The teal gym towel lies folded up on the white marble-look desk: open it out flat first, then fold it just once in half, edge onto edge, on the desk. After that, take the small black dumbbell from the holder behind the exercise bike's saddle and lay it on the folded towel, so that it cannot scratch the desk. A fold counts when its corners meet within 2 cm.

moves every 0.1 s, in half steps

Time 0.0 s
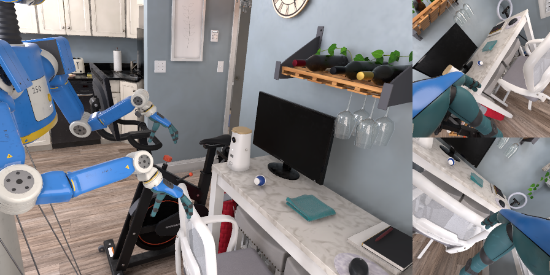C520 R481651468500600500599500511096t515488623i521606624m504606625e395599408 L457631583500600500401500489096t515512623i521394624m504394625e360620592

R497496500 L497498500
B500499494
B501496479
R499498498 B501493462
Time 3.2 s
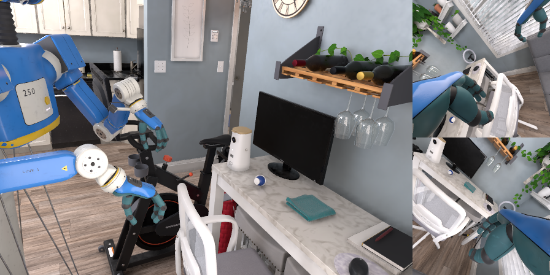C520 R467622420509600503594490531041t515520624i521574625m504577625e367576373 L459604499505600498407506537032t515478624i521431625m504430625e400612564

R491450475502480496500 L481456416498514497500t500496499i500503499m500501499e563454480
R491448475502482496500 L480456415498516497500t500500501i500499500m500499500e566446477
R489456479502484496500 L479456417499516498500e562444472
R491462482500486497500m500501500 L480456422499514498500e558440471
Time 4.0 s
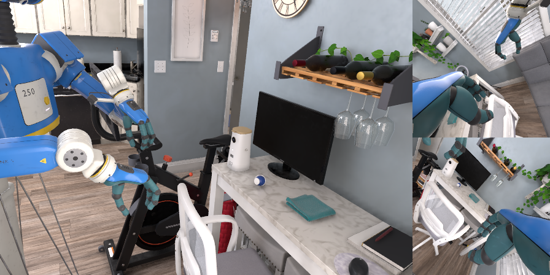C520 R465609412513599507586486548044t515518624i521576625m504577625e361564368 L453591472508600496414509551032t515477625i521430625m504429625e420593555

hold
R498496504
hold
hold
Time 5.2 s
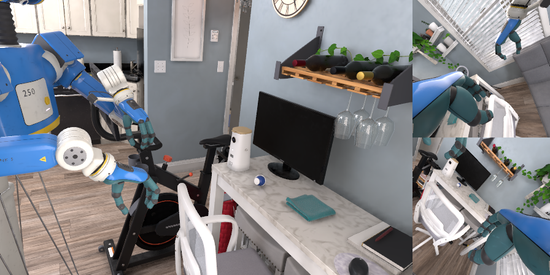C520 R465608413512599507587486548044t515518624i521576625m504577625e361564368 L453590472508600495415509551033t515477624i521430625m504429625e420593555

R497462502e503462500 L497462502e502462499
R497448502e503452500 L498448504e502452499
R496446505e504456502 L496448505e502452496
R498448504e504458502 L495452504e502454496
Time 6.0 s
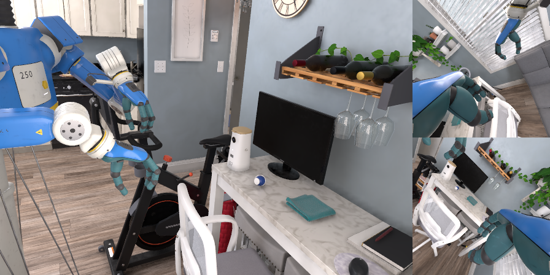C520 R465595413512599507587486548044t515518624i521576625m504577625e361549368 L453577472508600495415509551033t515477624i521430625m504429625e420579555

hold
hold
hold
B504504499
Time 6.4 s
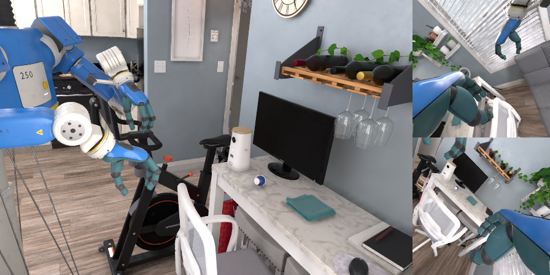C520 R465595413512599507587486548044t515518624i521576625m504577625e361549368 L453577472508600495415509551033t515477624i521430625m504429625e420579555

B513512498
B522522496
B531530494
B538537493
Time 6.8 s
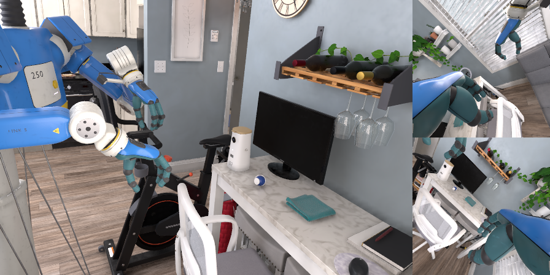C520 R474594418513599507587485547044t515518624i521576625m504577625e369550375 L462577478508600496415509552033t515477624i521430625m504429625e429579562

R511498521 B542542493
B545545493
B545544492
B543541492
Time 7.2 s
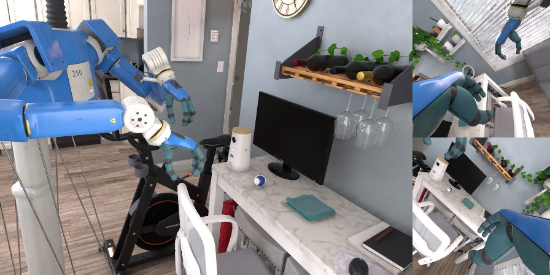C520 R494595436512599506588486545044t515518624i521576625m504577625e387550392 L485577496507600495416509554033t515477624i521430625m504429625e451580577

B538537493
B533532495
B525524496
B516515497
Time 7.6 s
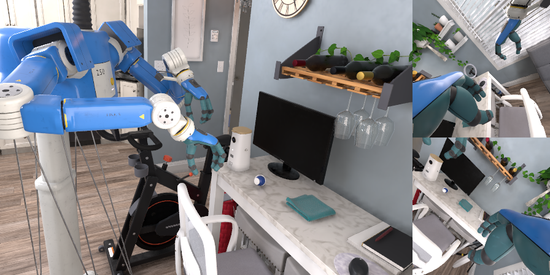C520 R507595444512599506589486544044t515518624i521576625m504577625e399549403 L499577504507600495417509556033t515477624i521430625m504429625e468579587

B507506500
B505503509
B509504523
B515507537
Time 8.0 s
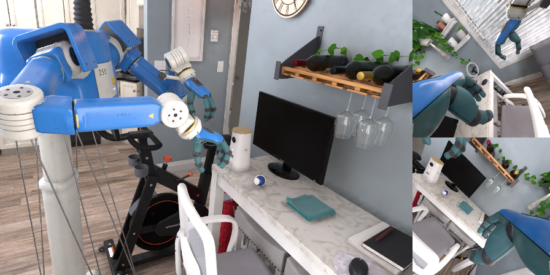C520 R512594449513599507587485547044t515518624i521576625m504577625e407549406 L500576509508600496415509552033t515477624i521430625m504429625e470579591

B521509550
B525512561
B529514569
L505500519 B530515572
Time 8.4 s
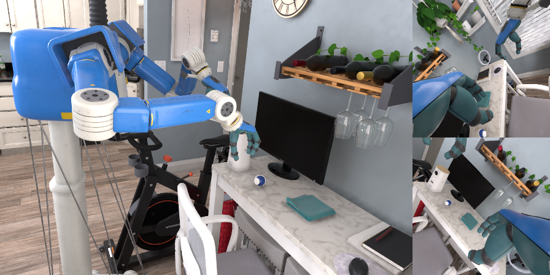C520 R541595481511599509577486563044t515518624i521576625m504577625e441550417 L519578537508600497407509535033t515477624i521430625m504429625e470579611

B531515574
B529513570
B526511563
B523510555
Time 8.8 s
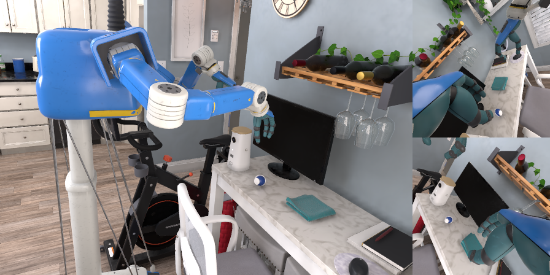C520 R561595521509599510563486577044t515518624i521576625m504577625e478549437 L528577572509600498402509516033t515477624i521430625m504429625e467579633

B517508542
B512505528
B506502513
B509498501
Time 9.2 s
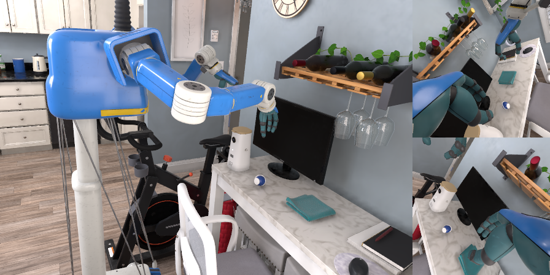C520 R567595535508599511557486581044t515518624i521576625m504577625e492549448 L530578583509600499401509509033t515477624i521430625m504429625e464579642

B520493493
B535487488
B544484485
B548482484
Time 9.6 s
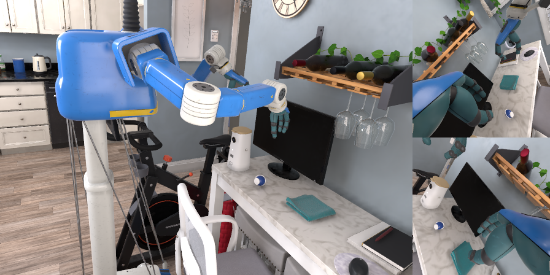C520 R580594529509599511560486579044t515518624i521576625m504577625e503550447 L545576578510600499401510513033t515477624i521430625m504429625e481579641

B545484486
B537487489
B522493493
hold
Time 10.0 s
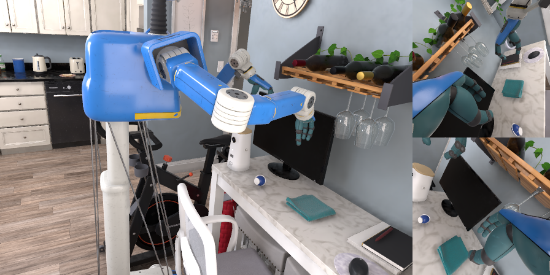C520 R599597523508599511562486577044t515518624i521576625m504577625e515549443 L566579573507600499401508515033t515477624i521430625m504429625e500579639

hold
hold
hold
hold
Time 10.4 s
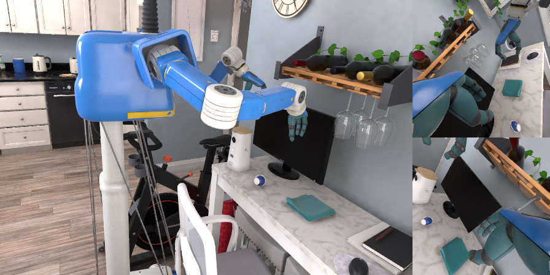C520 R592593525510599511562486577044t515518624i521576625m504577625e515549444 L559576575510600498402510515033t515477624i521430625m504429625e499580639

hold
hold
hold
hold
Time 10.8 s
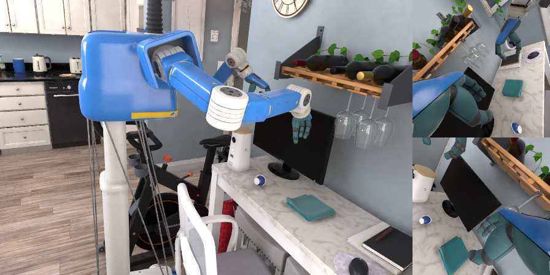C520 R596595524509599511562486577044t515518624i521576625m504577625e515549444 L562578574508600499402508515033t515477624i521430625m504429625e500579639

hold
hold
R498502507 L498504507
R502512506e502518503 L502514506e502512499
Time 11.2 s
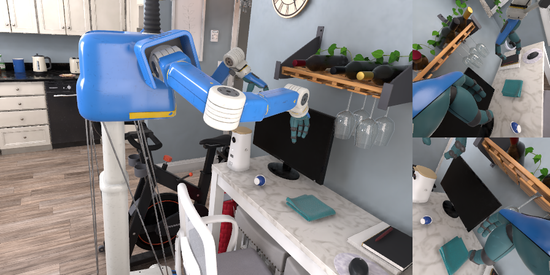C520 R594595524509599511562486577044t515518624i521576625m504577625e515550444 L561578574509600499402509515033t515477624i521430625m504429625e499579639

R501524502e501528502 L502524503e503524498
R497532500e501538502 L500532500e503536498
R496540498e501544502 L496538498e500542497
R494548499e502550503 L494548499e497548500
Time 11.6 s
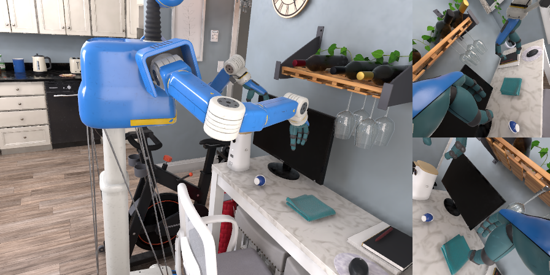C520 R595604524509599511562486577044t515518624i521576625m504577625e515557444 L562586574509600499402509515033t515477624i521430625m504429625e499587639

R496548501e502548503 L493548500e498546501
R497546502e502548503 L495548504e498546501
R498540504e502546503 L498542504e502542499
R498542504e501548502 L498542504e502544499
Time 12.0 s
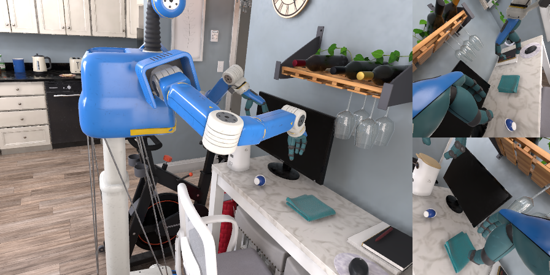C520 R595614524509599511562486577044t515518624i521576625m504577625e515566444 L561597575509600499402509515033t515477624i521430625m504429625e499596639

R497540502e501546502 L498540501e503542498
R496540501e501546502 L497540500e500544497
R496538501e501544502 L496538501e500542497
R496538501e501544502 L496538501e500542500
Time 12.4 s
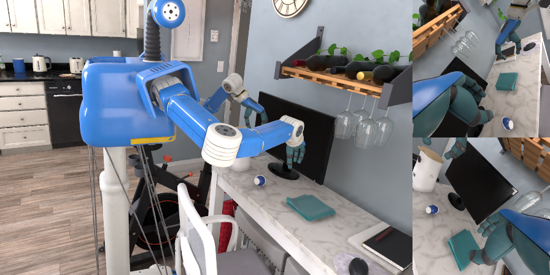C520 R595623524509599511562486577044t515518624i521576625m504577625e515576444 L561605574509600499402509515033t515477624i521430625m504429625e499606639

R497536502e501544502 L497538502e502540499
R497538502e501544502 L497540502e502540499
R497540502e501544502 L497540502e502542499
R498540501e501544502 L496540501e502542499
